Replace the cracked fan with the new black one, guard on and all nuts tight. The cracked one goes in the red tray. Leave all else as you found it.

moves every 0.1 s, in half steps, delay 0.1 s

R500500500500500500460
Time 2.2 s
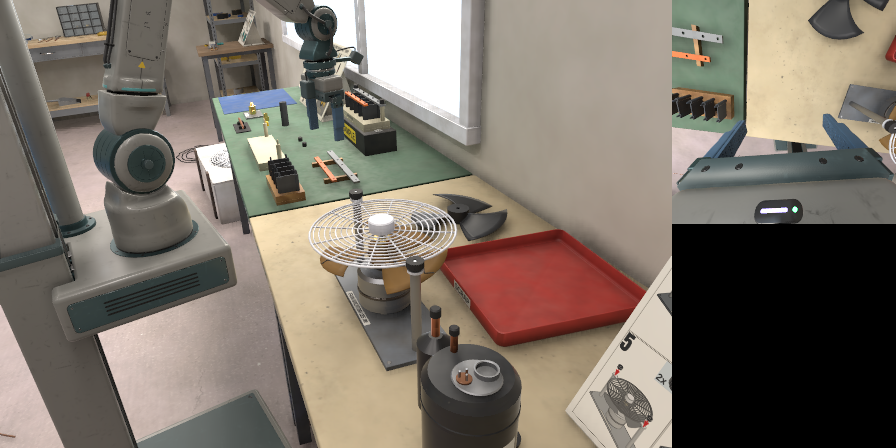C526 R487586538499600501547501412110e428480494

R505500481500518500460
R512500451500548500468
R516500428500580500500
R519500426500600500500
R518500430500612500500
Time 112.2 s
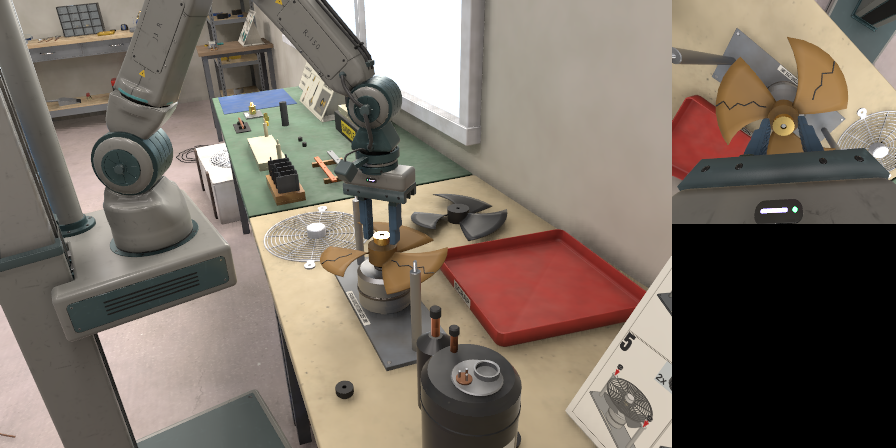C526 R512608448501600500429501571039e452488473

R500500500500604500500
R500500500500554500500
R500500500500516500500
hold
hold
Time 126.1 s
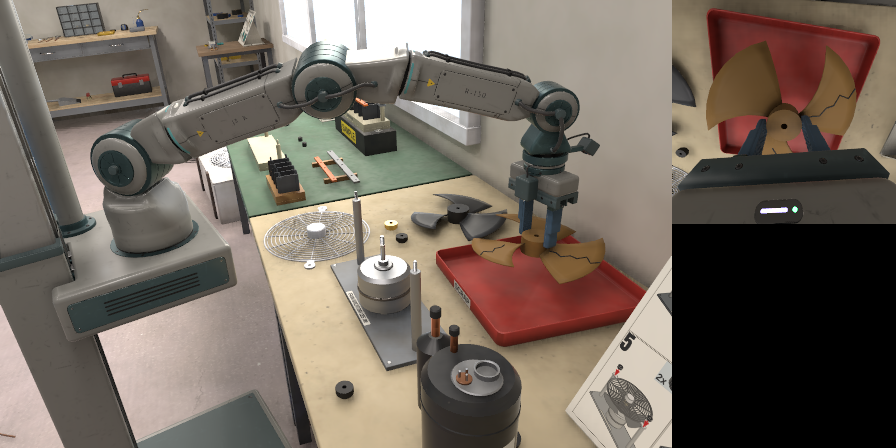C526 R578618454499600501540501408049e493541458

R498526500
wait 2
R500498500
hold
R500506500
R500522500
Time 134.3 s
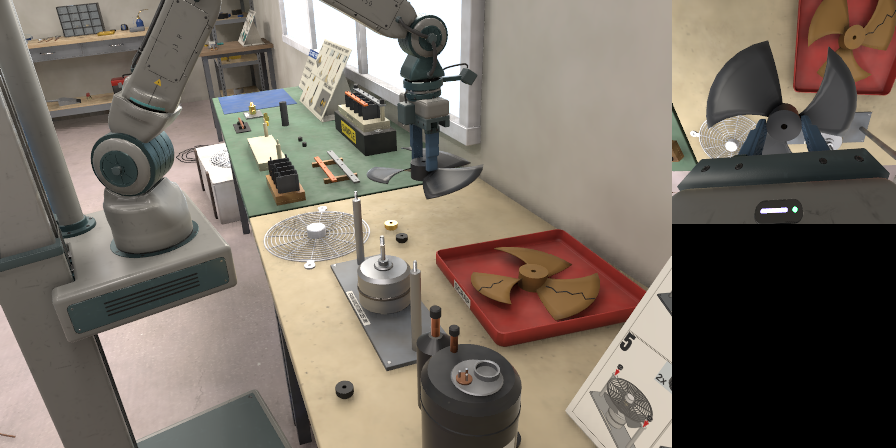C526 R533590485500600501530501405049e458492471

R436500400500506502500
R438498400500506500500
R437498402500506500500
R439498403
R447510416
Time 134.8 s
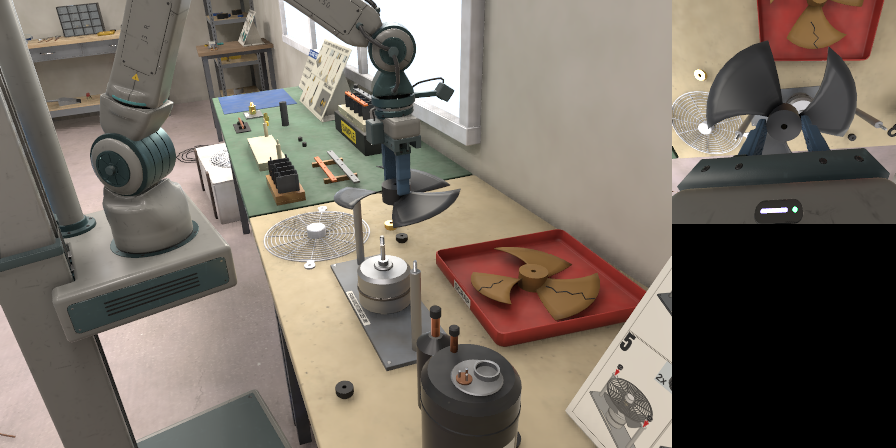C526 R517590460500600501526501403049e444485464

R462528439
R476540463
R489540484
R497528495
R500514500
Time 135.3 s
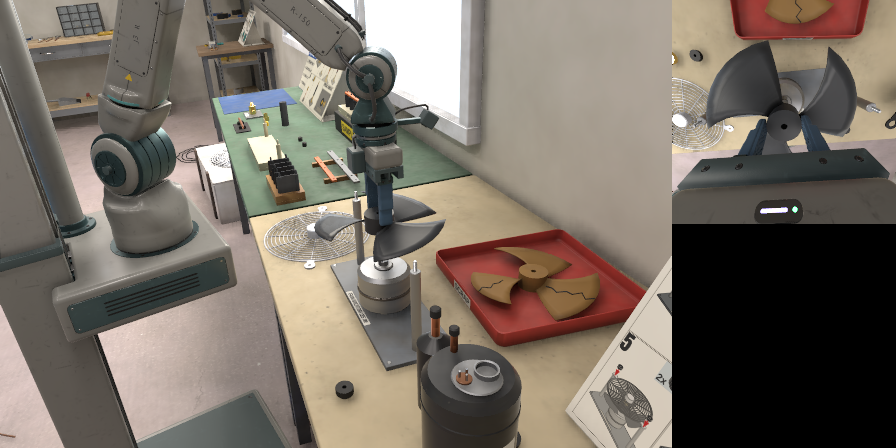C526 R509597449499600501526501403049e442484460

hold
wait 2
R500500500
R504504501
R504508501
R504512501
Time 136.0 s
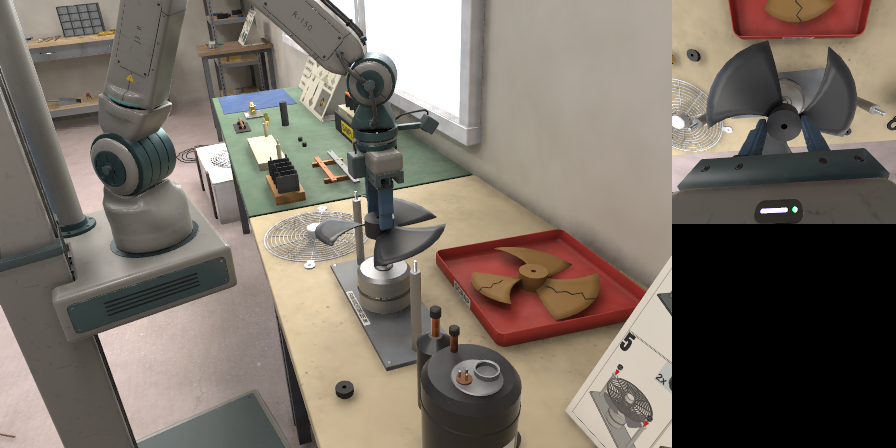C526 R510599449499600501526501403049e443485460

R500512500
R500510500
R500510500
R498512500
R498512500
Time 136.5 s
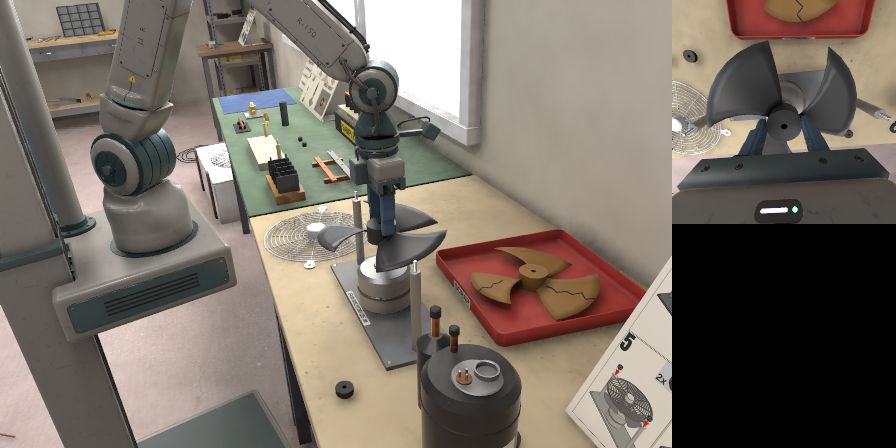C526 R510602449500600501526501403049e445486459

R498512500
R498512500
R498512500
R498510500
R498510500
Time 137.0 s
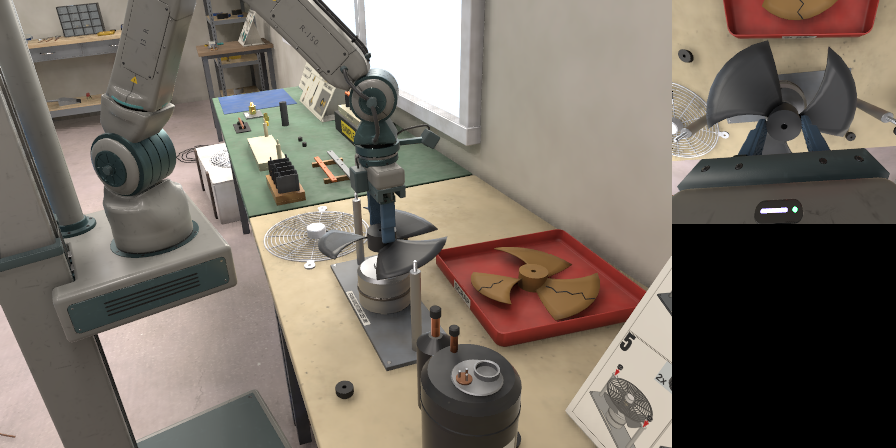C526 R510605449500600501526501403049e447487458

R498512500
R498512500
R498512500
R498512500
R498512500
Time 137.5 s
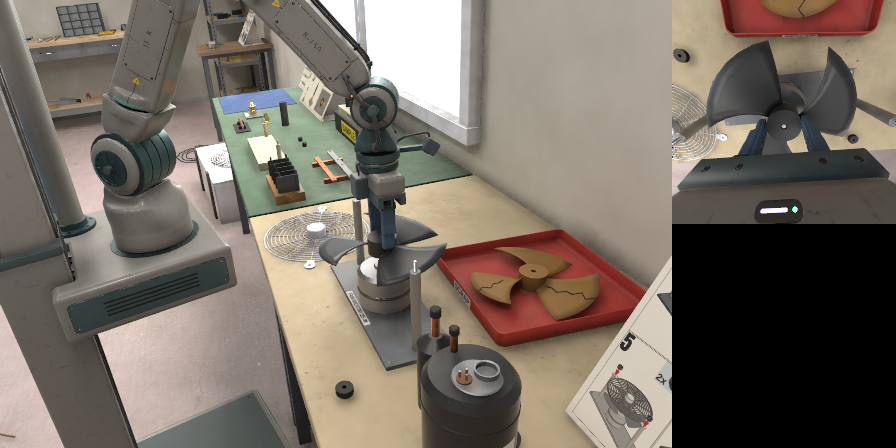C526 R510608449500600501526501403049e448488458

R498512500
R498510500
R498512500
R498510500
hold
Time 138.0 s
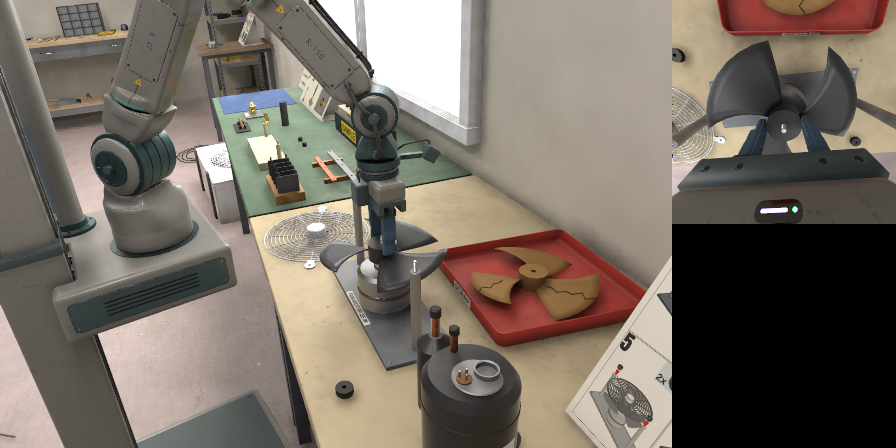C526 R510611449500600501526501403049e451490457

hold
R498500500500500502514
R498500500500500502510
R500496500
R502468500
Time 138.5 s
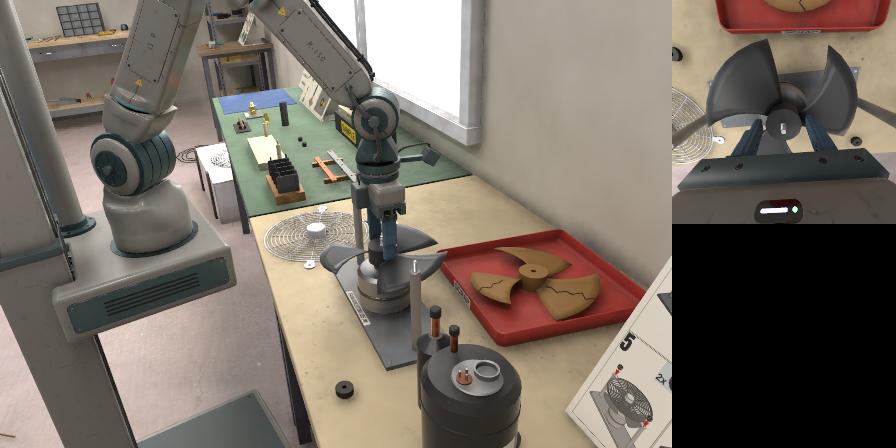C526 R510612449499600501526501403059e451490457

R502434502
R503410519
R505408543
R510434575
R514466600
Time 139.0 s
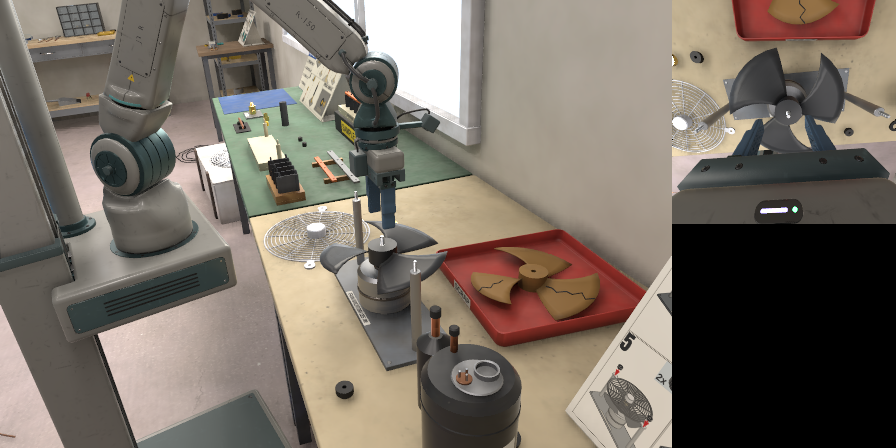C526 R510597452499600501526501403059e442484462

R515492614500500500500
R517500618e514502527
R515500616
R515500616
R517500616
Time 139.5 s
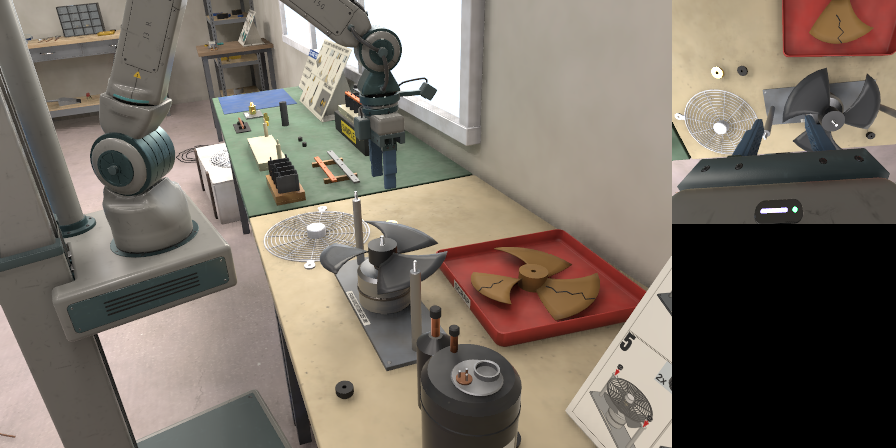C526 R514592479499600501526501403059e443484470

R515500616
R515500614
R515502614
R514520610
R514542600
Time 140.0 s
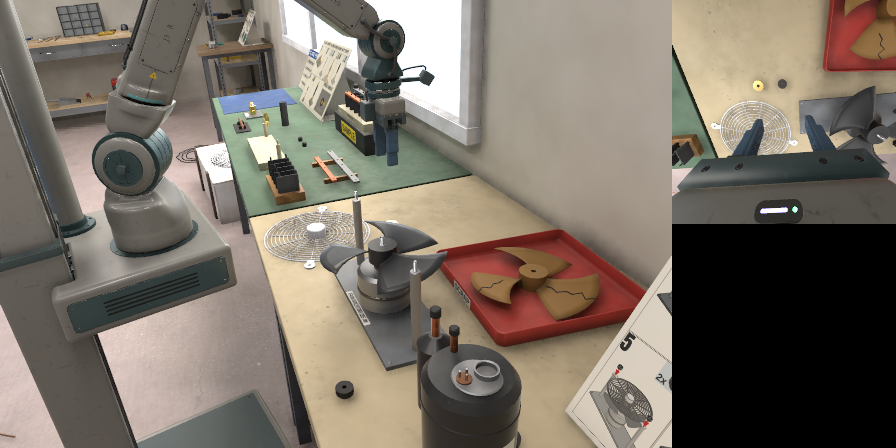C526 R518592511499600501526501403059e452488482

R510574573
R505598543
R501612518
R499612506
R500602500
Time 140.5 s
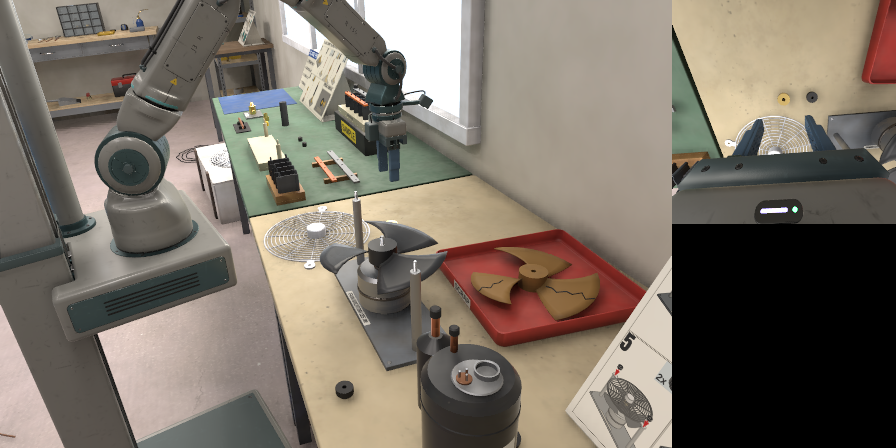C526 R520611524499600501526501403059e463497489

R498588498
R500566498
R500548500
R502526500
hold
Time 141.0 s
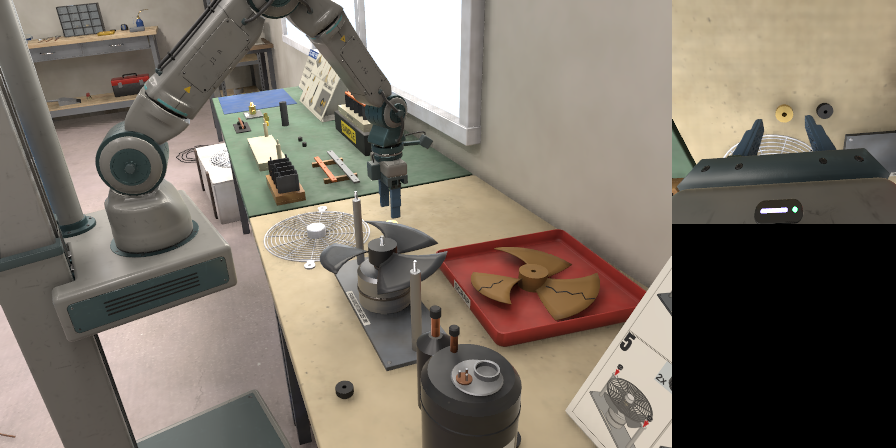C526 R520631524499600501526501403059e472506493

hold
hold
hold
R502518500500500500487e511512496
R502534500
R502540498
